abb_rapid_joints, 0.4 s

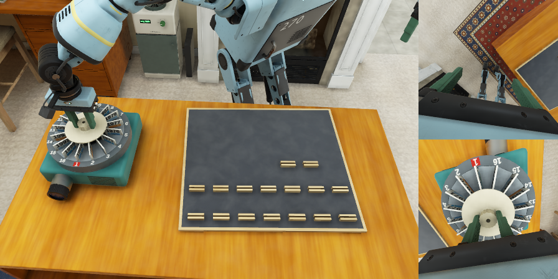R joints 2 131 -89 81 26 53 113, 70 -778 144, 0 0 -100, -62 -79 0, 35. L joints 125 37 -74 113 108 -107 81, 407 145 284, 0 0 -100, 0 -100 0, 110. Torso joints 436. Base. Camera 736 -804 818, -50 34 -80, 56 83 0
T_ROB_R: MoveAbsJ [2.2,131.4,-89.0,80.8,26.0,53.4,112.7], vmax, fine, tool0;
T_ROB_R: g_MoveTo 34.7;
T_ROB_L: MoveAbsJ [125.0,36.8,-74.3,113.4,108.2,-106.6,80.6], vmax, fine, tool0;
T_ROB_L: g_MoveTo 110.0;
Set_torso [435.6];
Set_base [0.0,0.0,0.0];

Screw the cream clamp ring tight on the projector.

T_ROB_R: MoveAbsJ [2.0,131.4,-89.1,80.7,26.3,53.4,113.6], vmax, fine, tool0;
T_ROB_R: g_MoveTo 31.8;
Set_base [-0.1,-0.1,0.0];
